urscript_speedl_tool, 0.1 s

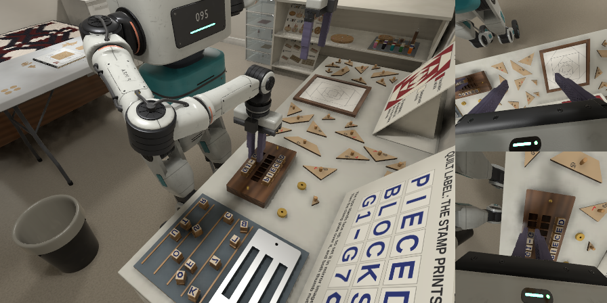R 66 556 588, 0 100 0, 84 0 -54, 18. L 286 349 904, 0 100 0, 63 0 77, 128. Base. Camera 1387, -3 67 74, 100 4 0

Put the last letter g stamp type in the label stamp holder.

speedl(in_tool([0.000, 0.000, 0.000, 0.00, 0.00, 0.00]), a=5) # right
rq_move(231) # right
speedl(in_tool([0.000, 0.000, 0.000, 0.00, 0.00, 0.00]), a=5) # left
rq_move(0) # left
set_base([0.000, 0.000, 0.00])
